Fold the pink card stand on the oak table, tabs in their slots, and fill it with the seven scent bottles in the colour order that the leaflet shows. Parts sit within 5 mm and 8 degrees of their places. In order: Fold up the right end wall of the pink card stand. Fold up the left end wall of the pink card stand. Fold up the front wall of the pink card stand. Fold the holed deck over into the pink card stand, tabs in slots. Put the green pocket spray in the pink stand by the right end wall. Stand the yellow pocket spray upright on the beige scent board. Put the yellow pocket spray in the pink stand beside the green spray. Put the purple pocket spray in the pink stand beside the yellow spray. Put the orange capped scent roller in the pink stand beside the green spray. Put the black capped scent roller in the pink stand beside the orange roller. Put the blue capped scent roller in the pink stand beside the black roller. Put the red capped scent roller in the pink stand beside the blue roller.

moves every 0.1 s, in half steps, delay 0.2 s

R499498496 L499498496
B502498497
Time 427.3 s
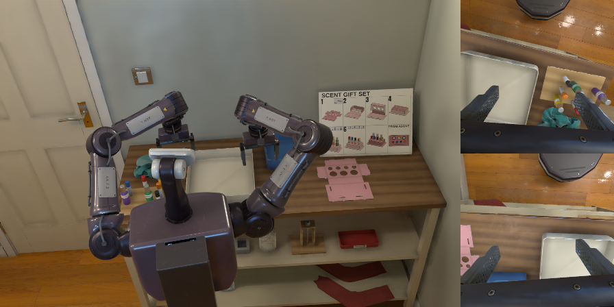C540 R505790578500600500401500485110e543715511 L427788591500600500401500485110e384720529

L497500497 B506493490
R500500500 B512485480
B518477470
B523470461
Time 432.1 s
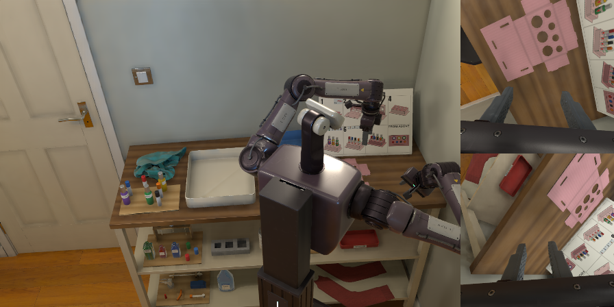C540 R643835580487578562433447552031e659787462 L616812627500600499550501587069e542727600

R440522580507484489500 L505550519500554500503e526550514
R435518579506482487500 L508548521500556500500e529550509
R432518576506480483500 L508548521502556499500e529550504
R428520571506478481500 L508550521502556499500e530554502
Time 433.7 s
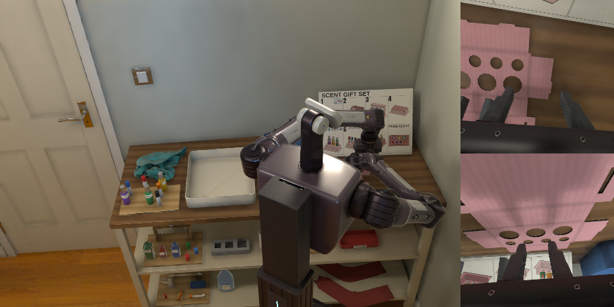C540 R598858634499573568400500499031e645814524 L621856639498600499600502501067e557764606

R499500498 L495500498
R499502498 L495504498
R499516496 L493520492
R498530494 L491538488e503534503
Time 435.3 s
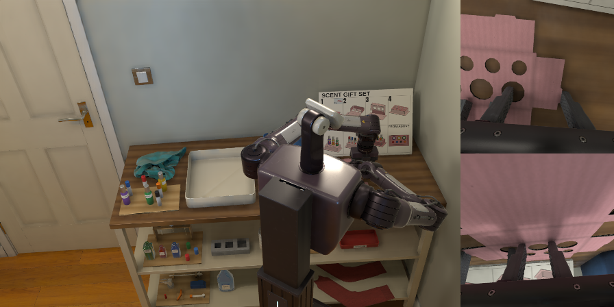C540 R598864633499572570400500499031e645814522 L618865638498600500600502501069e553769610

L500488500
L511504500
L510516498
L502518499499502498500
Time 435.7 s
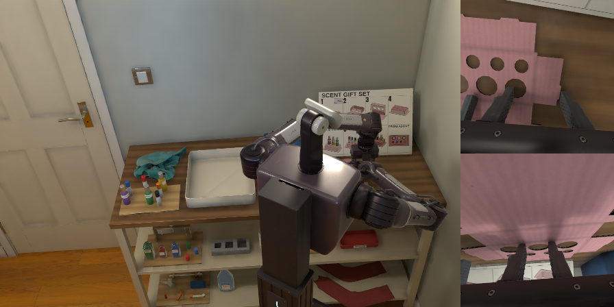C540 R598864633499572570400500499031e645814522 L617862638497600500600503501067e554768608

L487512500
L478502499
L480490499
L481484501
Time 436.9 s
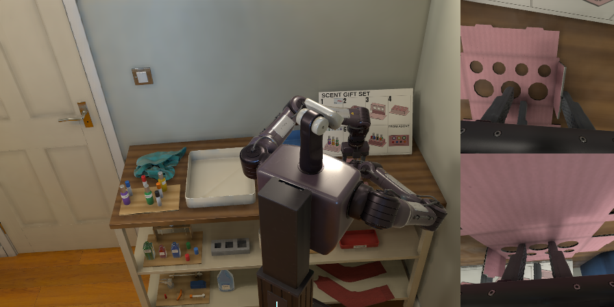C540 R597864633499572570400500499031e645814522 L607860640498600500600502500068e543763618

L476526505
L484524502
L491514499
hold
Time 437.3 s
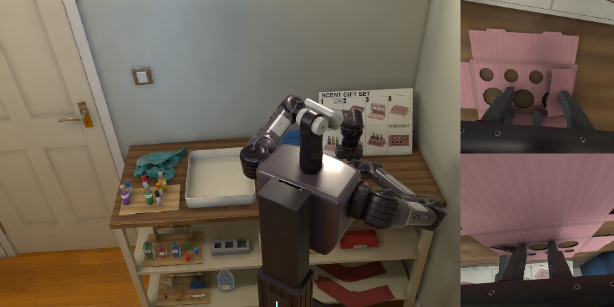C540 R597864633499572570400500499031e645814522 L602865641498600500600502500068e538764621

hold
L496506500
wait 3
L496504500
L497486499
L497466499
L502454499
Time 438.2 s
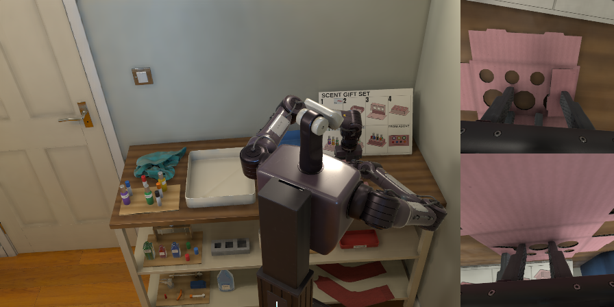C540 R597864633499572570400500499031e645814522 L601865641499600500600501500068e537764622

L497452499
L478456498
L457466499
L468480499
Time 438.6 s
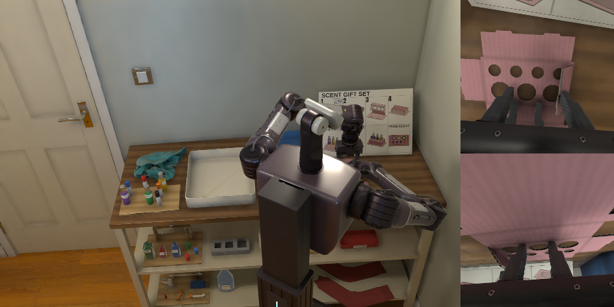C540 R597864633499572570400500499031e645814522 L601856641498600500600502500067e536759622

L487494500
L500500500
hold
hold
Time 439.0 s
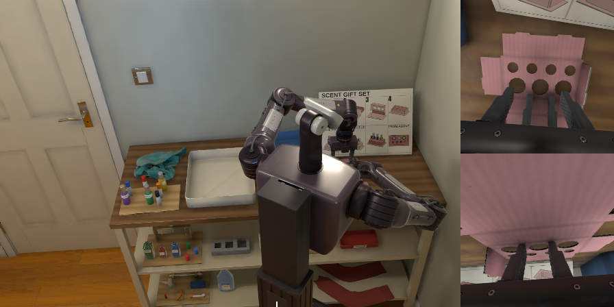C540 R597864633499572570400500499031e645814522 L595852641498600500600502500067e529756624

hold
L453508494500496496500e449494519
L410518486500492494500
L402534483500494494500
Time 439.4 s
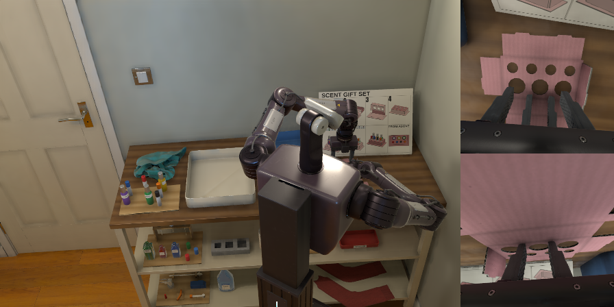C540 R597864633499572570400500499031e645814522 L595852641498600500600502500067e529756624

L424548483
L457554488
L487550494
L499534498499500498500
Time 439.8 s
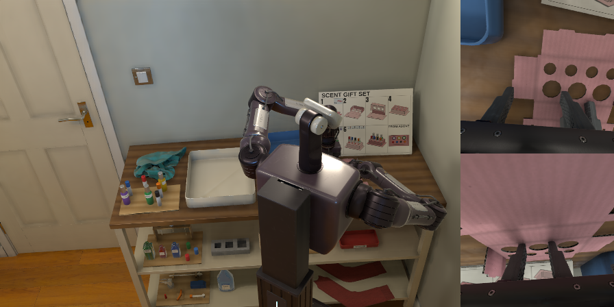C540 R597864633499572570400500499031e645814522 L577859638502600500600498504067e510757630

L503516497500500496500
L510506498
L520506497
L522506496
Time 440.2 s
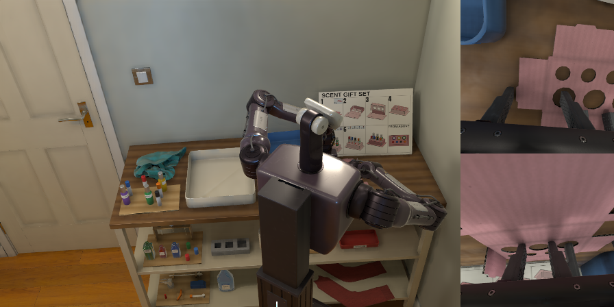C540 R597864633499572570400500499031e645814522 L575866637503600500600497504067e508761631

L520504497
L516496496
L514488497
L513478495
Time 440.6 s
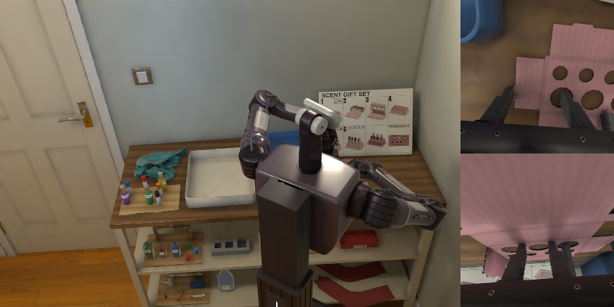C540 R598864633499572570400500499031e645814522 L577866637501600500600499504069e512761630

L511474494
L500486494
L490502495
L487516499e496502500
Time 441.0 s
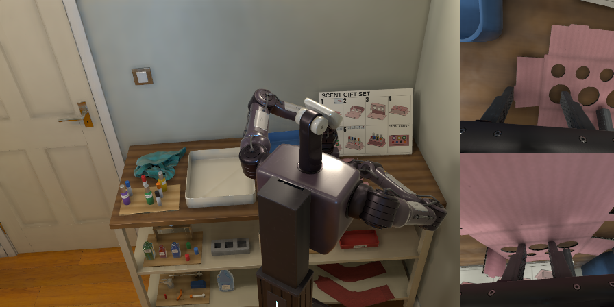C540 R598864633500572569400500499031e646814522 L577863637502600501600498504068e510760630

L494522500498500501500e510506498
L506512500499500503500
L517500500
L519492499
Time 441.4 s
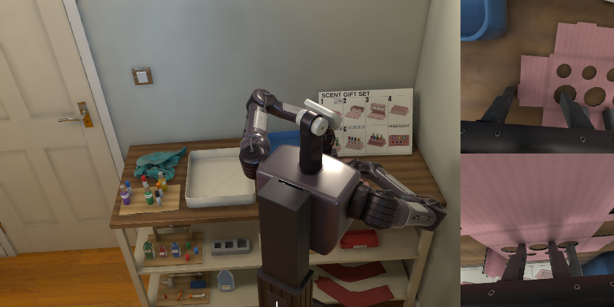C540 R598864633500572570400500499031e646815522 L576866636503600500600497504067e509760630

L518484502
L525476504
L532474507
L543478508
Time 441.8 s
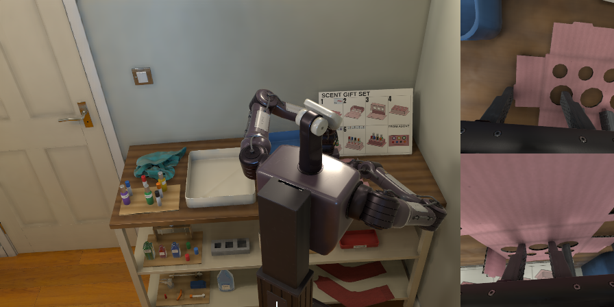C540 R598864633500572570400500499031e646815522 L577865637501600499600499504069e512760630

L537486508
L536494506
L534502507500500500500
L530512506
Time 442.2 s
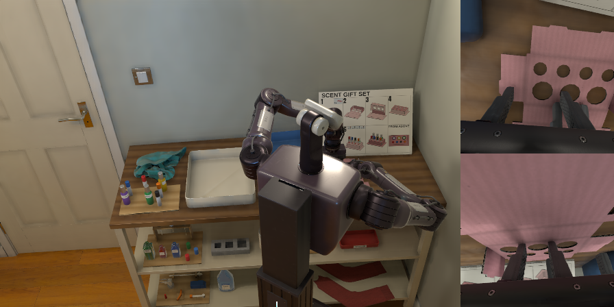C540 R598864633500572570400500500031e645815522 L585861638502600500600498504067e517759629

L526520507
L517524505
L511524500
L504514500
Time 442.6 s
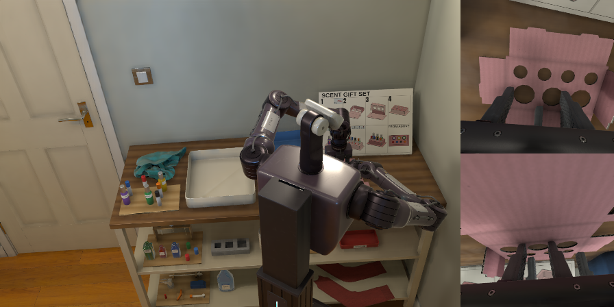C540 R598864633500572570400500500031e646815522 L592863640502600499600498504067e525761627

hold
hold
hold
hold
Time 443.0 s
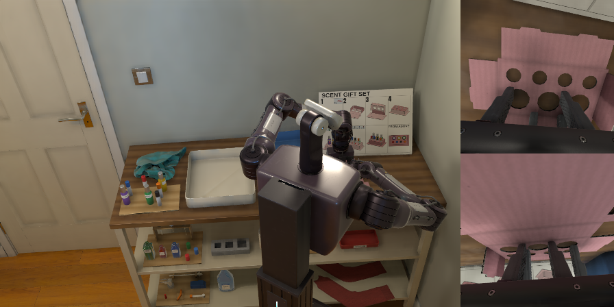C540 R598864633500572570400500500031e646815522 L593866640501600500600499504068e527763626

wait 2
L502502499
L500486500
L498462501
L494444500
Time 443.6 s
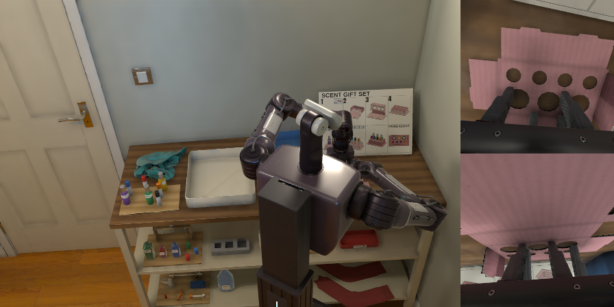C540 R598864633500572570400500500031e646815522 L593865640501600500600499504067e527763626

L491440499500500500500
L494462500
hold
hold
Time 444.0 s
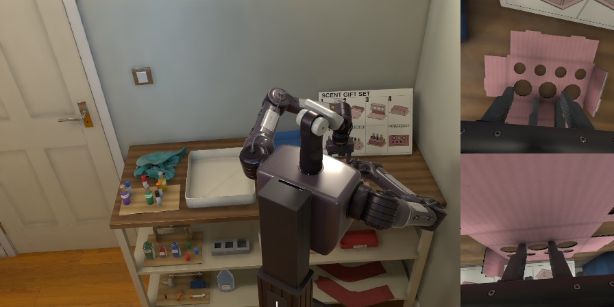C540 R598864633500572570400500500031e646815522 L592854640502600500600498504067e524758627

hold
L476504494500502500500
L451510488e462494512
L435520486500502500500
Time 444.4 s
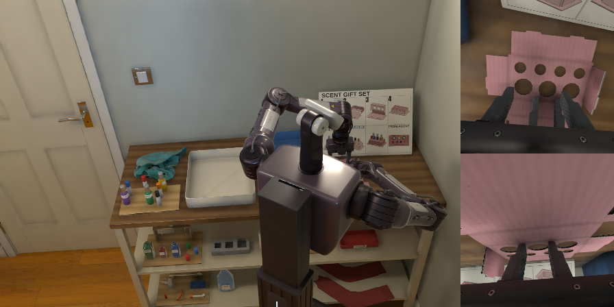C540 R598864633500572570400500500031e646815522 L592854640502600500600498504067e523757626

L432532482
L446542488
L469542497
L487526499
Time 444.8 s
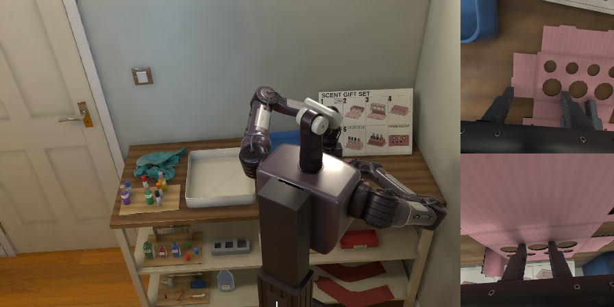C540 R598864633500572570400500500031e645814522 L578860637501600500600499503067e512757629

hold
L500500500
hold
hold
L502506499501500497500
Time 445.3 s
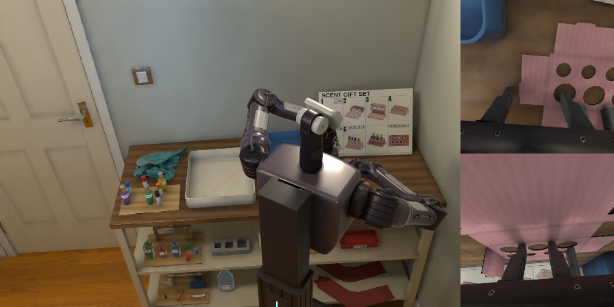C540 R598864633500572570400500500031e645814522 L576864637501600500600499503067e510760630

L503512501500500496500
L503512501
L503510501499500498500
L513506500
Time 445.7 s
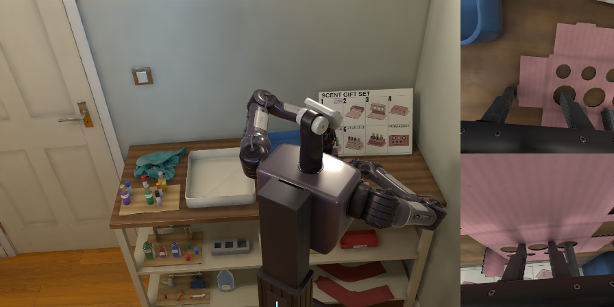C540 R598864633500572570400500500031e645814522 L576866637503600500600497503067e509761631

L521506499
L525506499
L521504499
L519496499
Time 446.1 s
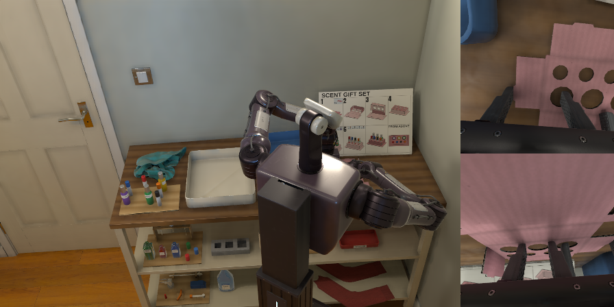C540 R598864633500572570400500500031e645814522 L578866637501600500600499503069e512761630

L516490498
L515480499
L513474500
L512480498
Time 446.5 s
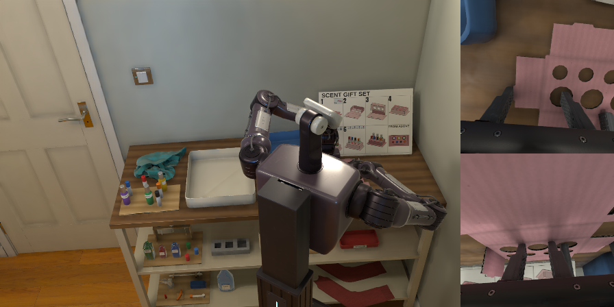C540 R598864634500572570400501500031e646814522 L578866637501600499600499503069e513761630

hold
L510496498
hold
L510496498
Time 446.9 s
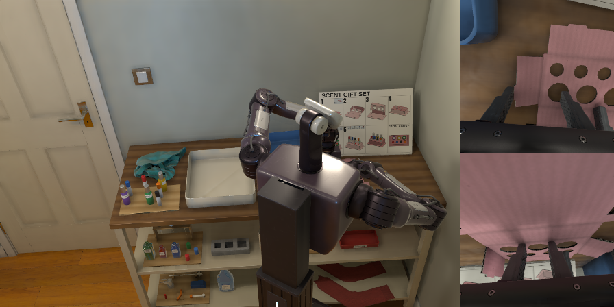C540 R598864634500572570400500500031e646814522 L578863637502600500600498503068e511760630

L512490498
L512488498
L501496497
L489510498
L487524500500500500500e496506501
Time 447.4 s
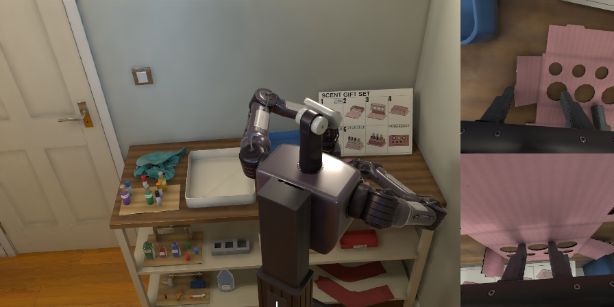C540 R598864634500572570400500500031e646814522 L579862637502600500600498503068e511759630

L492528501
L506516500
L516502498
L519492499
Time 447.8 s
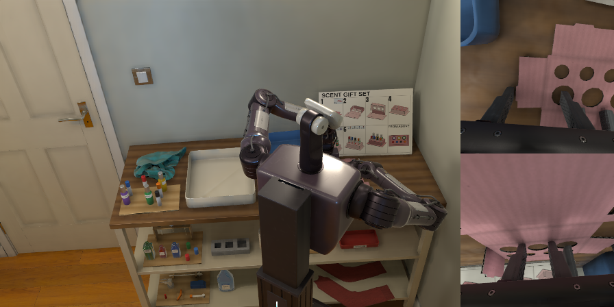C540 R599864634500572570400500500031e646814522 L577866637503600500600497502067e511760630

L519484499
L524478502
L532476505
L543480508
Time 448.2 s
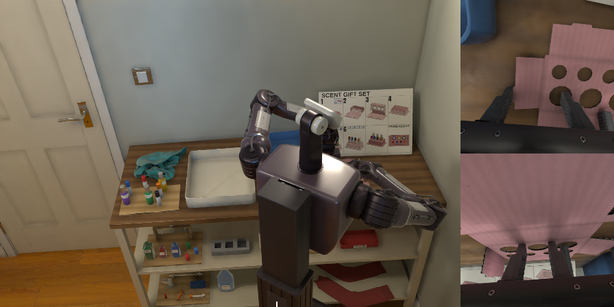C540 R598864634500572570400501500031e646814522 L578865637501600500600499503069e513760630

L552486509
L550496507501500497500
L541504506
L532512507
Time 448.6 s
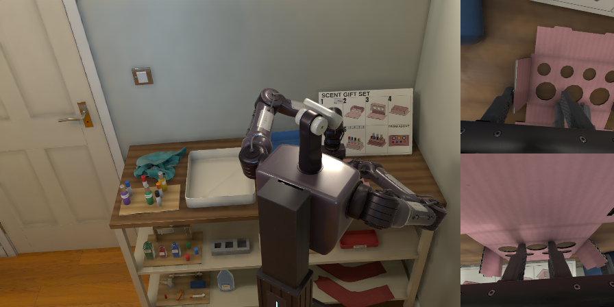C540 R599864634501572570400500500030e645814522 L585861639502600499600498502068e518759629

L527520509
L520524508500500500500
L514524503
hold
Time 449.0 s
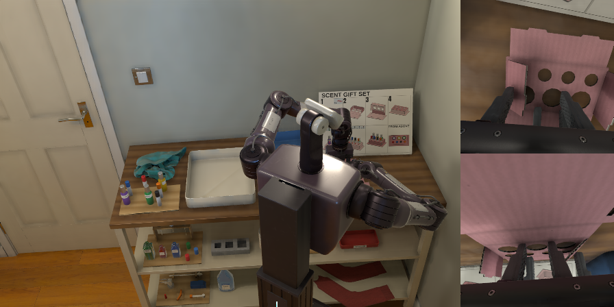C540 R599864634500572570400500500030e646814522 L592863640502600500600498503068e526762627

L504512499
hold
hold
hold
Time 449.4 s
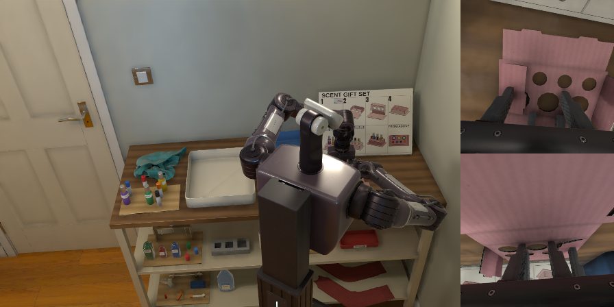C540 R599864634500572570400500500030e645814522 L594865641500600500600500503068e529763626

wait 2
L502508499
L501490497
L499470496
L495446498
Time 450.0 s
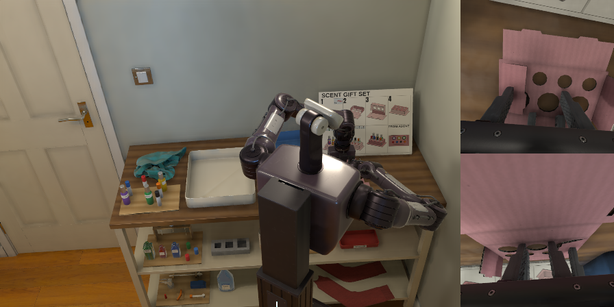C540 R599864634500572570400500500030e645814522 L594865641499600500600501503068e529763625

L492438496e483462500
L493460498
hold
hold
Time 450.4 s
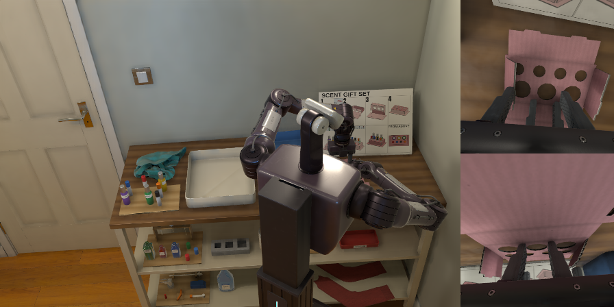C540 R599864634500572570400500500030e646814522 L594855640501600500600499503067e525757626

hold
hold
hold
hold
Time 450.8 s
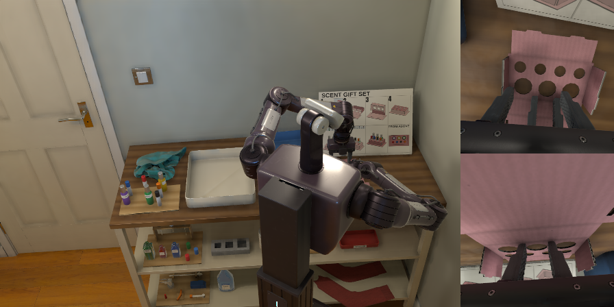C540 R599864634500572570400500500030e646814522 L594854640501600500600499503067e525756626

L497498499
hold
hold
hold
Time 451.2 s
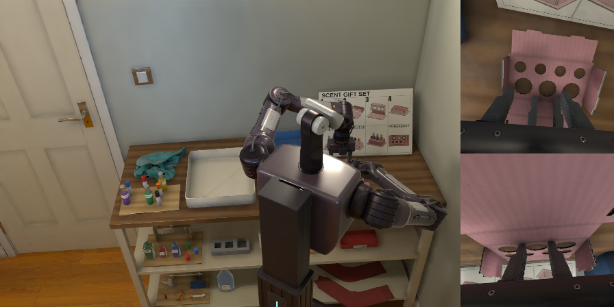C540 R599864634500572570400500500030e646814522 L594854640501600500600499503067e525756626

L499490503500490500505
L500482506500476500500
L504488511500458500500
L506498515498444501508
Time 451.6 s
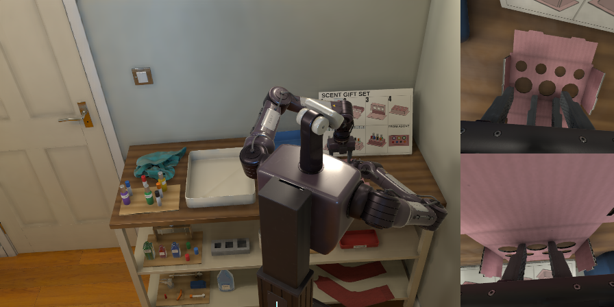C540 R599864634500572570400500500030e646814522 L594852641502600500600499508067e525756626

L506500517498438501500
L508500516498436501504
L506500515499436503500
L506500515499436503505e521508492
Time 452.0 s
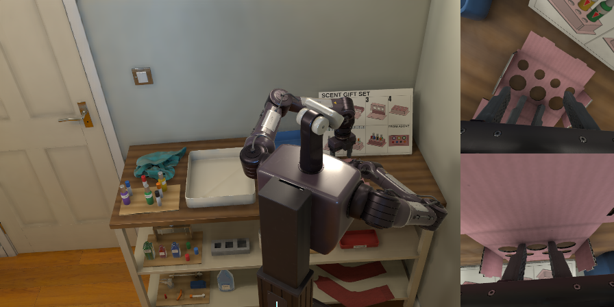C540 R599864634500572570400500500030e646814522 L595851644501600499587499549080e526759626

L506500515500436500500e519502493
L506500515500436500504e520498491
L506500515498436501500e523506492
L507500514498436501503
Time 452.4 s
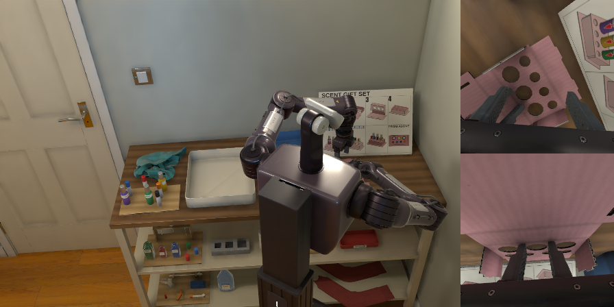C540 R599864634500572570400500500030e646814522 L597852648501600499554501584089e529761625

L506514515501440502500
L503528514499448503500e524520491
L502536510500470500500e520516491
L501540504500490500500
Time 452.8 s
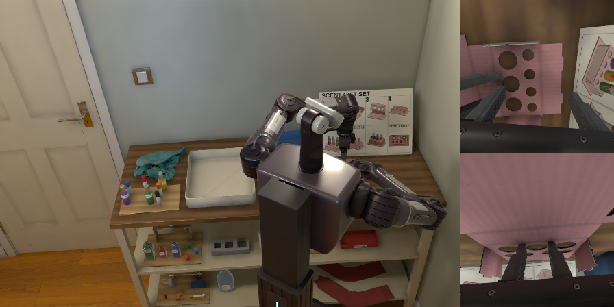C540 R599864634500572570400500500030e645814522 L599854651500600498509502600092e532763624

L498526501
hold
hold
hold
